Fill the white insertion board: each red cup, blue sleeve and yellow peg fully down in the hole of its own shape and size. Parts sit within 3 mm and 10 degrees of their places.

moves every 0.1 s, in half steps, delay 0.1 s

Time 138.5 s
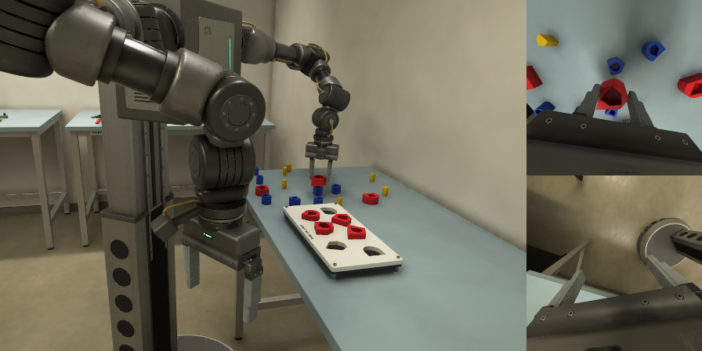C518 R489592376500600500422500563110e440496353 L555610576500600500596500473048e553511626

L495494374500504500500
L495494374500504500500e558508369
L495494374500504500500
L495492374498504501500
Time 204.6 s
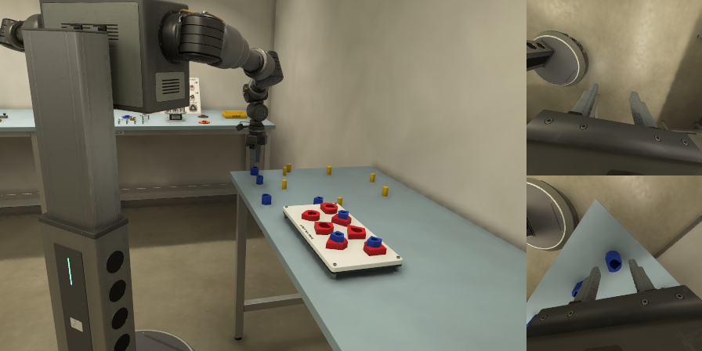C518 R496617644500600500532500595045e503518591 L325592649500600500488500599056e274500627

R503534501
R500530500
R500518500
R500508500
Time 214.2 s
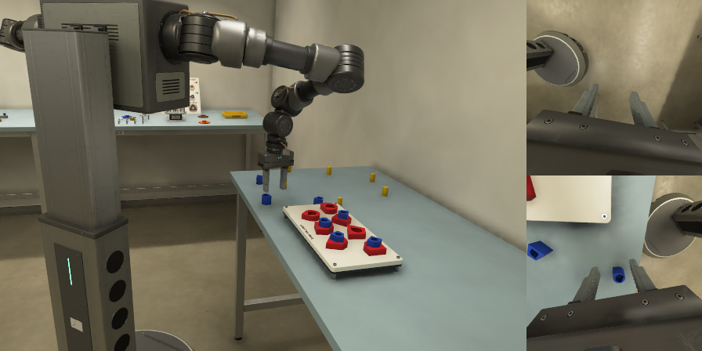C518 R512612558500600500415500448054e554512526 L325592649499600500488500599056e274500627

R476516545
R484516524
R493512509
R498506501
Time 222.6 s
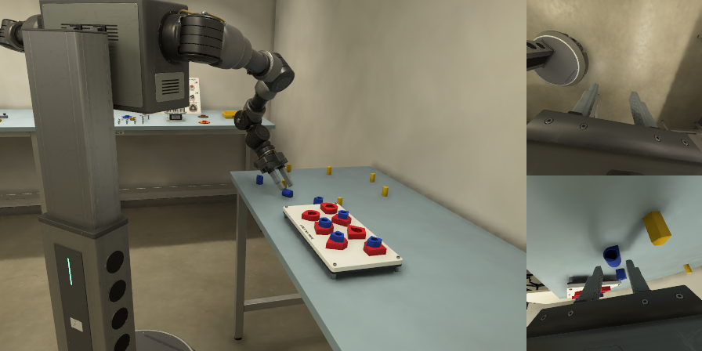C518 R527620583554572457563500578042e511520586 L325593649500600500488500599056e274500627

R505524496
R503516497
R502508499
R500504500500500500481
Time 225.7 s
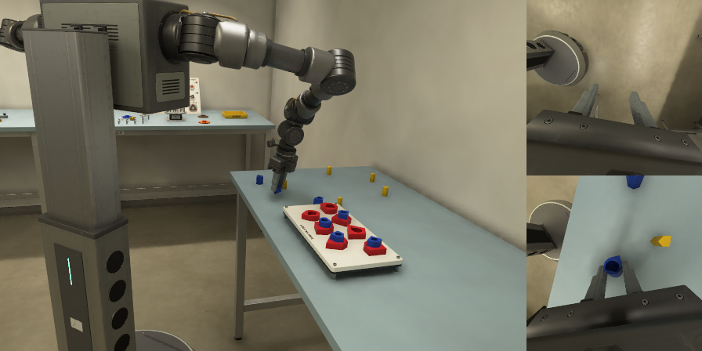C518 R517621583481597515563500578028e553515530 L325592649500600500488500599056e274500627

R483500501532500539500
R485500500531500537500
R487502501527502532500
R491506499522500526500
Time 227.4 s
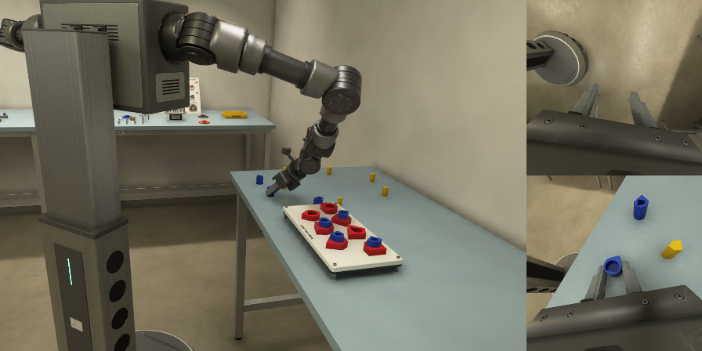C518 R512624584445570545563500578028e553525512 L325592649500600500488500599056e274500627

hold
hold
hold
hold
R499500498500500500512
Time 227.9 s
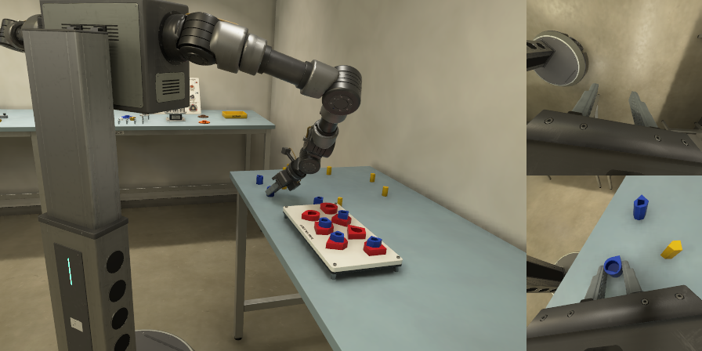C518 R512624584445571544563500578028e553525512 L325592649500600500488500599056e274500627

hold
hold
hold
hold
R500490500497500499500
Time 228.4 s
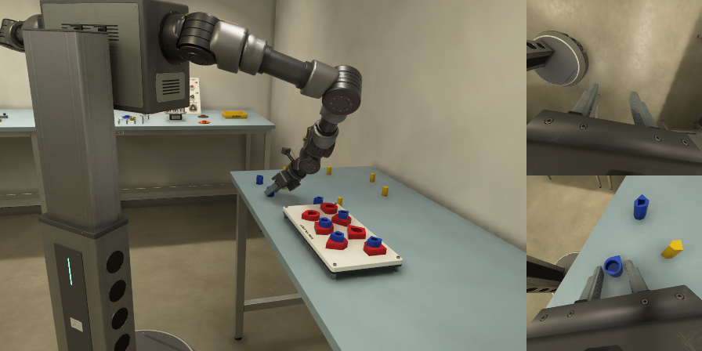C518 R512624584445571544563500578040e553525512 L325592649500600500488500599056e274500627

R500480500497500497500
R500476500491500489500
R500480500482500477507
R500484500474500470500
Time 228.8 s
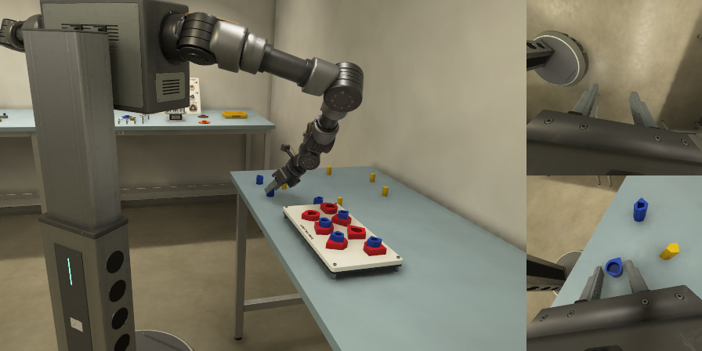C518 R512621584448574542563500578040e554522512 L325592649500600500488500599056e274500627

R500488500473500468500
R500490500473500466500
R500490500471500467500
R500490500471500467500e488474590
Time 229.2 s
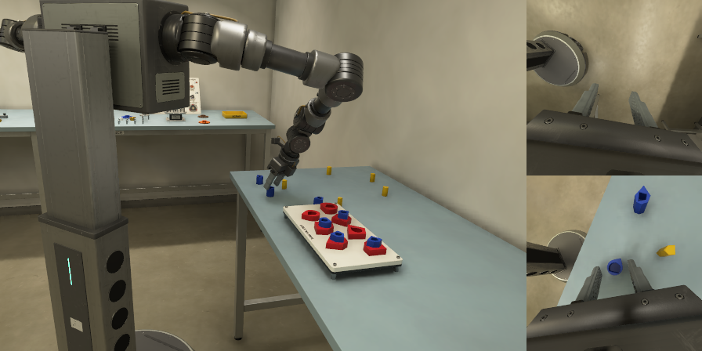C518 R512618583469592525563500578047e554516523 L325592649500600500488500599056e274500627

R500490500473500466500
R502492499474500470500
R502492499478500473500
R500494500483500479500
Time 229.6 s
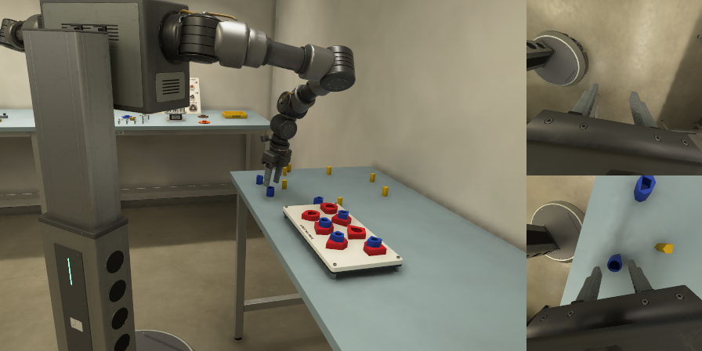C518 R512617583488599510563500578047e552512537 L325592649500600500488500599056e274500627

R500496500487500486500
R502500499492500492500
R502500499496500495500
hold
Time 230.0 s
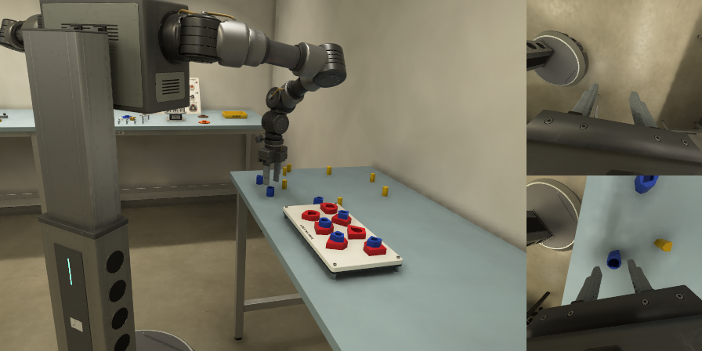C518 R512616583499600501563500578047e548511547 L325592649500600500488500599056e274500627

hold
R498500501500504500495
R498500501500512500500
R500502500500520500500
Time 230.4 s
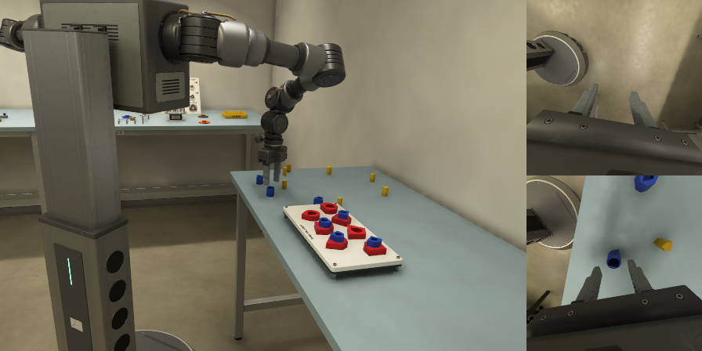C518 R512616583500600500565500576042e547511548 L325592649500600500488500599056e274500627

R500506500500524500500
R500522500500520500500
R497536499500512500500
R499536498
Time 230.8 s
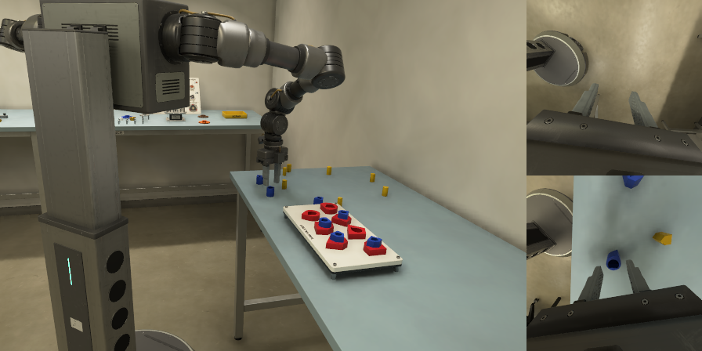C518 R512619583500600499575500566042e547515548 L325592649500600500488500599056e274500627

R500526500
R501512502
hold
R499500498
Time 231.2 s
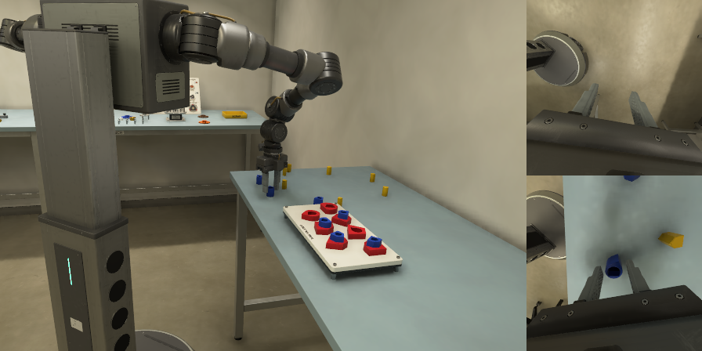C518 R512623584500600499576500565042e546517549 L325592649500600500488500599056e274500627

R499500498500500500482
hold
hold
hold
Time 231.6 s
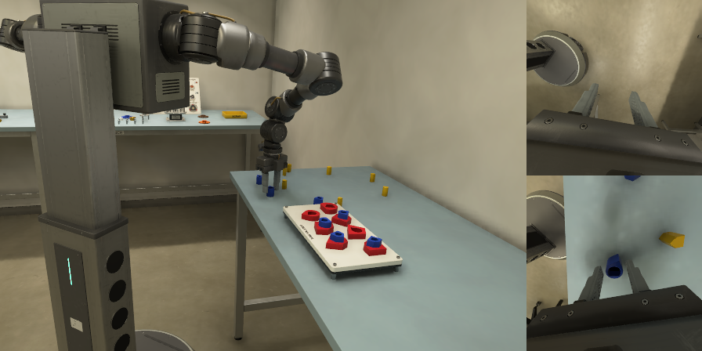C518 R512623583500600500576500565029e546517548 L325592649500600500488500599056e274500627

R500500500
hold
R500500500500500500496
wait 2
R501484497
R505466491500498500500
R518450471500494500500e525458466
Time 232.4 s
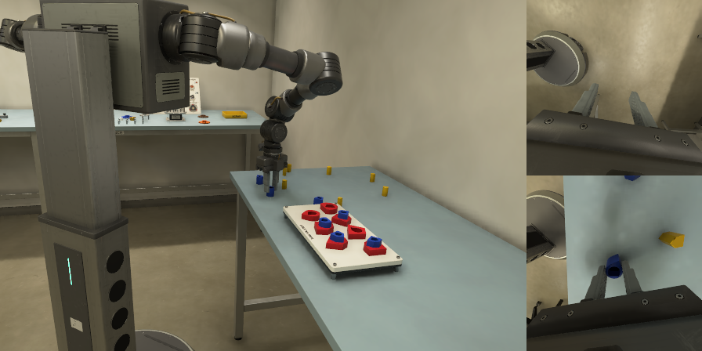C518 R512621583500600500576500565028e547515547 L325592649500600500488500599056e274500627

R535444444500490500500e535450438
R548454417501484502500
R558468400500480500500
R565480390500480500500
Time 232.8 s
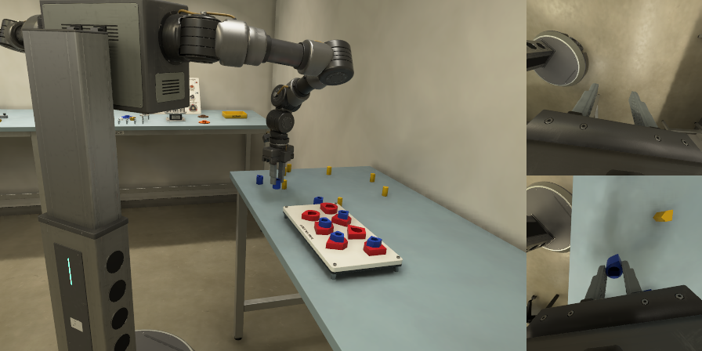C518 R520611570500600500570500572028e555507529 L325593649500600500488500599056e274500627

R563484393498480501500
R563484393498480501500
R563482393500480500500
R563482391500480500500
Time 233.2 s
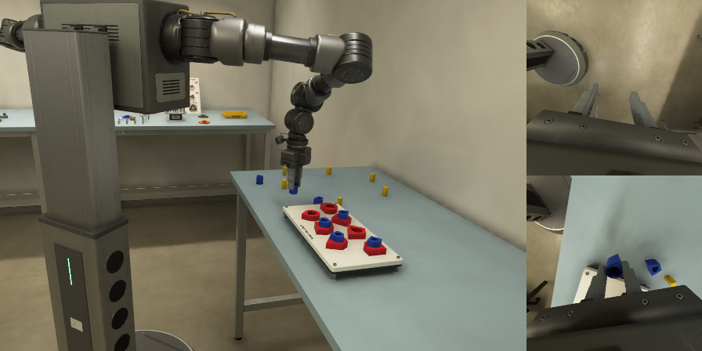C518 R534608548500600500558500581028e557503499 L325592649500600500488500599056e274500627

R563484393499480498500
R563484393499480498500
R563484393500480500500
R563484393500478500500
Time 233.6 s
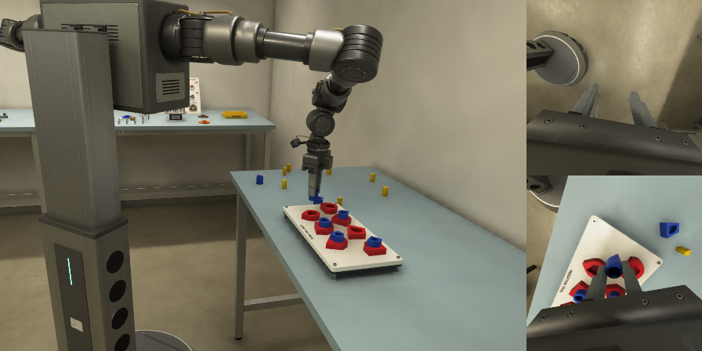C518 R547604525500600500546500589028e550501471 L325592649500600500488500599056e274500627

R562484396499478498500e448502402
R560488399497480499500e453506420
R554496408500482500500e458506437
R545510422500486500500e472500460
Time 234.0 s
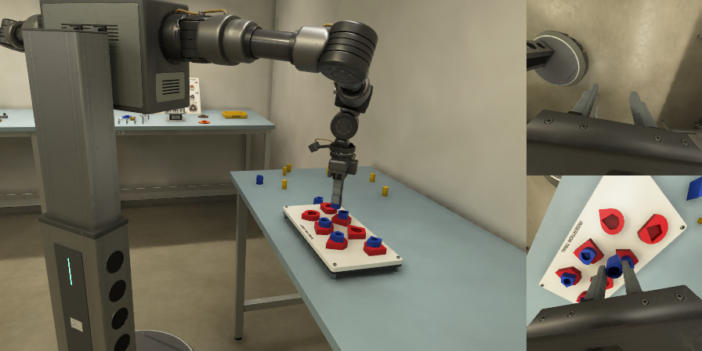C518 R558601507500600500534500594028e542502456 L325592649500600500488500599056e274500627

R534522442499490498500e485502480
R520528465499492498500
R510524487
R503514497
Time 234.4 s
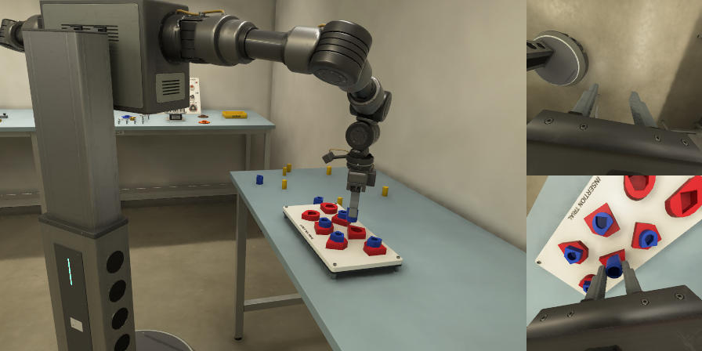C518 R566606493500600500525500597028e539502451 L325592649500600500488500599056e274501627

R500506500
hold
hold
hold
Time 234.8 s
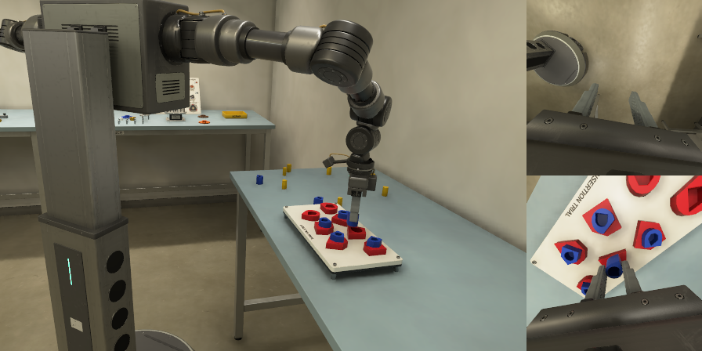C518 R566607493500600500525500597028e539502451 L325592649500600500488500599056e274501627

R502500499
R504502498
R506504498
R508506499
R510506498
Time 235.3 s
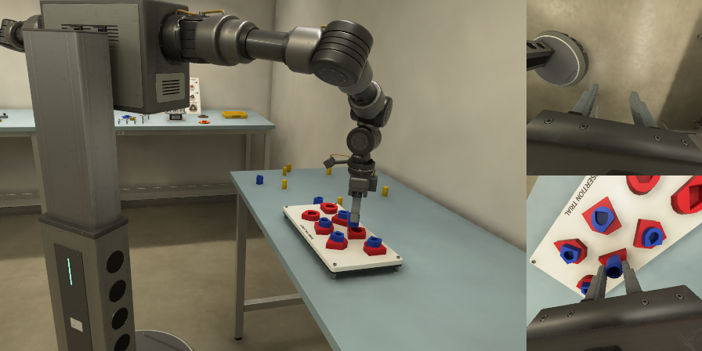C518 R567608493500600500525500597028e539502452 L325592649500600500488500599056e274501627

R510506498
R508508499
R506510498
R504510498
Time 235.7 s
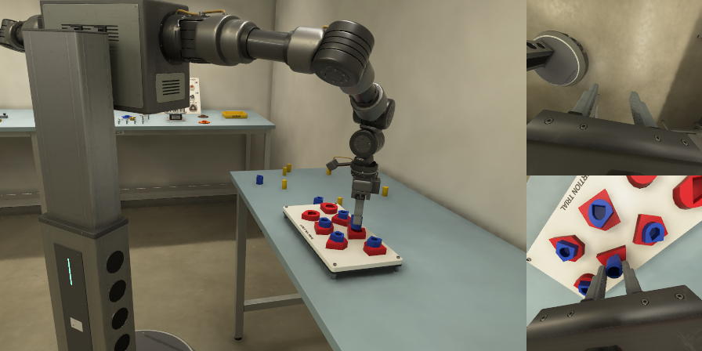C518 R569609493500600500525500597028e540502453 L325592649500600500488500599056e274501627

R502510499
R500510500
R500510500
R500510500
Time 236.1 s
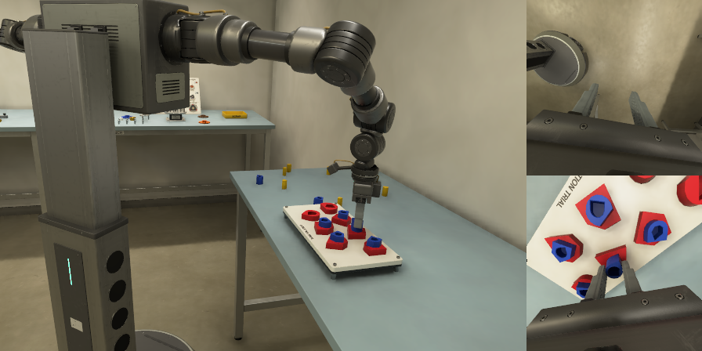C518 R569612492500600500525500597028e541502455 L325592649500600500488500599056e274501627

R500512500e510494513
R500512500e511492515
R500510500e506494510
R500506500e505498507
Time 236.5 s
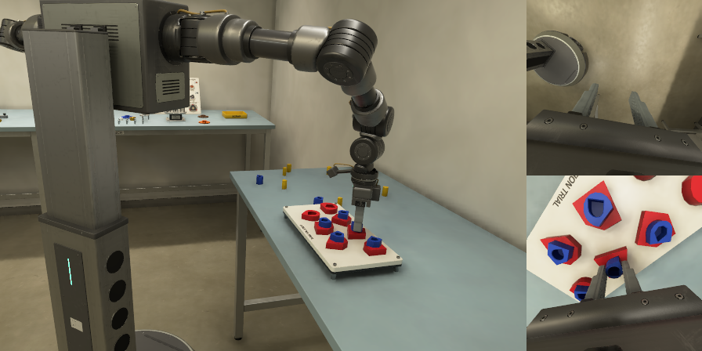C518 R569614492500600500525500597028e543501457 L325592649500600500488500599056e274500627

hold
hold
hold
R500502500500500500510
hold
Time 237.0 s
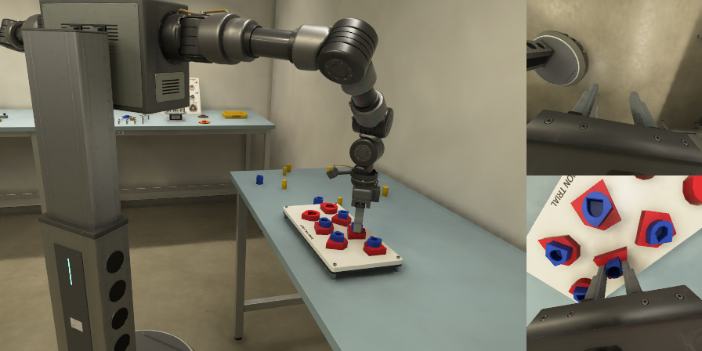C518 R569614493500600500525500597028e543501457 L325592649500600500488500599056e274500627

hold
hold
R499496498
R499484498
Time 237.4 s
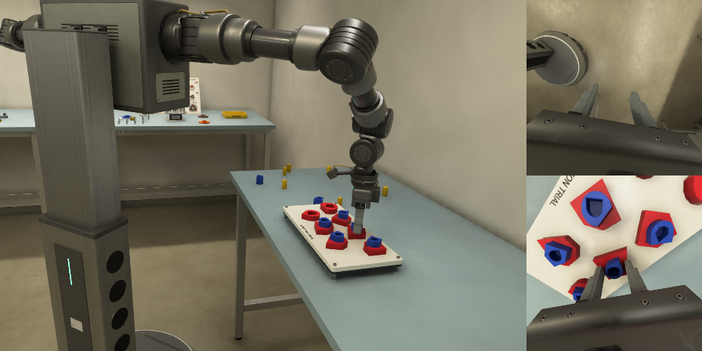C518 R569615493501600500525500597038e543501457 L325592649500600500488500599056e274500627

R499470503
R496462517500502500500
R491462536499504503513
R485474567499506503500
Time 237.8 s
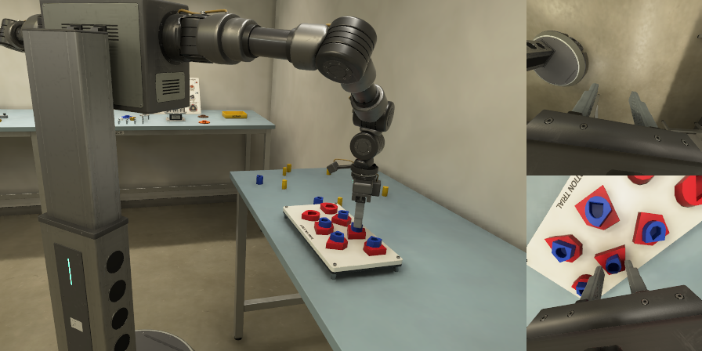C518 R569609494501600500526500597038e542500455 L325592649500600500488500599056e274500627

R480488597500508500500
R477500616500510500500
R476508619500510500500
R474510619500510500500
